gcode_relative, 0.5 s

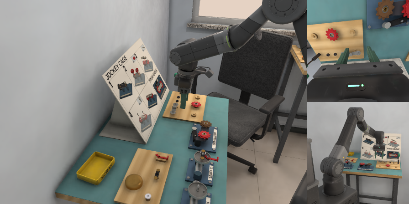R 654 5 82, 0 0 -100, -46 89 0, 55. Base. Camera 152 750 635, 57 -63 -53, -74 -68 1

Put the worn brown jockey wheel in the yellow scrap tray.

G91 G1 X-83.7 Y16.6 Z3.6 A0.0 B0.0 C0.0 S57.7
